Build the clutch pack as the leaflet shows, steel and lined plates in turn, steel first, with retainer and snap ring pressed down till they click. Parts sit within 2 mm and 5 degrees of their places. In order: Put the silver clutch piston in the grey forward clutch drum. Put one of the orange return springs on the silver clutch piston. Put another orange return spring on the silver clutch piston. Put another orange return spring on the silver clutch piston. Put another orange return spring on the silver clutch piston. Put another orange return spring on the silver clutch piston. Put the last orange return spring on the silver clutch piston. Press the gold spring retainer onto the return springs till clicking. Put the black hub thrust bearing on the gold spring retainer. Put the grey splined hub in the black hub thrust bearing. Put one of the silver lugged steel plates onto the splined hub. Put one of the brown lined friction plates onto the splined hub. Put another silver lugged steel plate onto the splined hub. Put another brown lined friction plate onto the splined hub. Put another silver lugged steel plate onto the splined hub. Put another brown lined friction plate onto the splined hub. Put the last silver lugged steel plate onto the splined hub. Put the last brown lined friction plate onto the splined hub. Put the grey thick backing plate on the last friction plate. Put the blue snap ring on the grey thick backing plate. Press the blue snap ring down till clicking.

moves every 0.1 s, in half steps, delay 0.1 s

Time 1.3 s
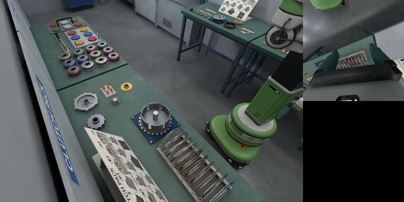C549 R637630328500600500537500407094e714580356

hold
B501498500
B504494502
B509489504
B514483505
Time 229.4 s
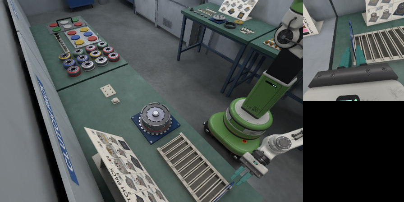C549 R591684294429550450443500582018e697602340

R498502498
hold
hold
hold
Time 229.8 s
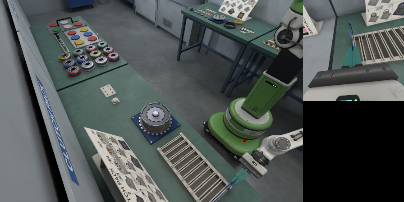C549 R590684294429550451443500582003e696603340

Re503512503
Re510520508
Re515526511
R500500500e513528511
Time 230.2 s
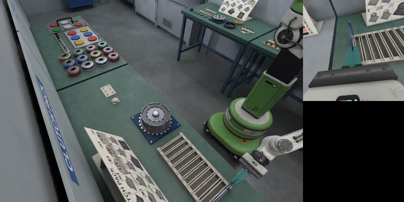C549 R590684294429550451443500582003e697604341

R500496500e513526511
R500486500e512510508
R500470500e508488500
R500450500
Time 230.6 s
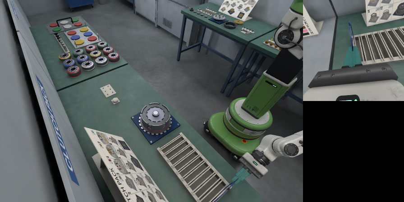C549 R590682294429550451443500582003e700608343

R498436500500500502500
R494426510506498509500e516460498
R486424521514496515500e524482507
R474432541519496520500e520496508
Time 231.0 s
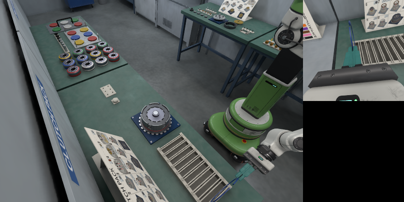C549 R590669295428549451442495581003e702600342

R458444561522498524500e512512508
R448460579524496525500e507542511
R442470591526496527500e504572518
R439482595526496527500
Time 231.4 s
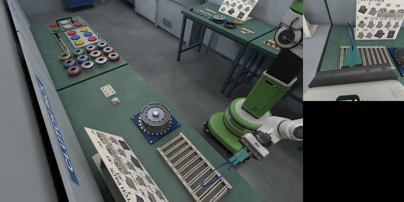C549 R581659308422545457442473577003e705602343

R439490595528498526500
R439498595528498526500
R439502595528500526500
R439504595530500524500
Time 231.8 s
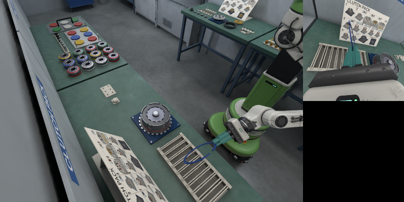C549 R568658328415538464448448568003e702621348

R439506595531500522500e459602548
R440510597531500522500e455604557
R441512595530500524500
R441514595531502522500
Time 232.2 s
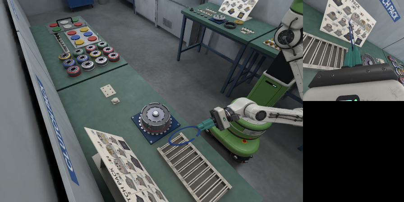C549 R556659348409531471458426553003e694642358

R441516595531502522500
R441520593533502519500
R443524593533504519500e451566576
R445530592533504517500
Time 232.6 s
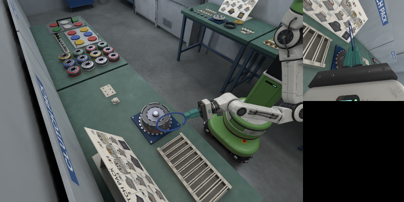C549 R543663367405523479471411534003e683658371

R446536590533504517500
R447544585534506517500
R453554576533506517500
R464566561530506514500
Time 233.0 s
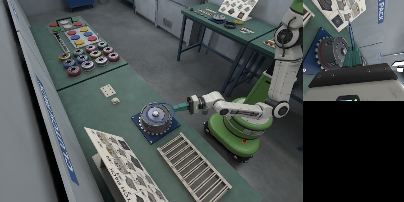C549 R532672385402515487483402512003e674669386

R475570544523506511500
R488556521513504505500
R496536509
R500516502
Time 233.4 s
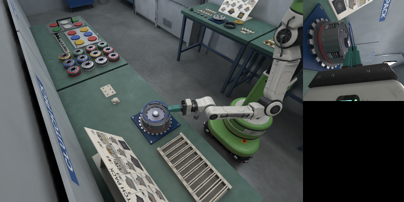C549 R527684393401510492490401499003e669671391

hold
hold
R500498500500500502512
R500502500
R500506498
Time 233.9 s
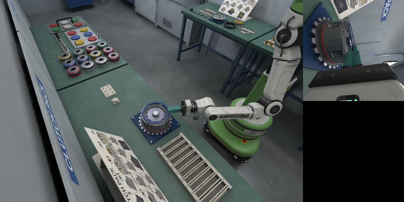C549 R527686393401511492489401499003e669671391

hold
R500502500500498498500
R500500500500498490500
R500500500502500481500
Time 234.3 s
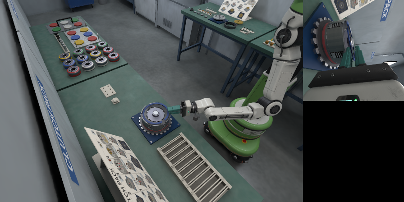C549 R527687393401511491490401499015e669672391

R500502498502500473500e489498494
R498502500502500465500
R497502503504500462500
R498502500503500460500
